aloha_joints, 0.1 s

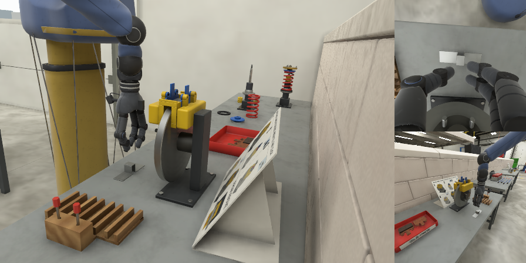R joints 88 45 -125 108 -56 -12 44, 641 -289 109, 0 0 -100, -28 96 0, 22, tips 0 -23 176, 15 22 178, -15 22 178. Torso joints 884. Base. Camera 1348 -891 463, -56 77 -31, 80 60 6
[1.531, 0.777, -2.173, 1.886, -0.973, -0.216, 0.774, 0.15, 0.000, -0.023, 0.176, 0.015, 0.022, 0.178, -0.015, 0.022, 0.178, 0.884, 0.000, 0.000, 0.000]

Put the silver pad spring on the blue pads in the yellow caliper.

[1.511, 0.780, -2.176, 1.882, -0.955, -0.237, 0.765, 0.14, 0.000, -0.023, 0.176, 0.015, 0.022, 0.178, -0.015, 0.022, 0.178, 0.884, 0.000, 0.000, 0.000]
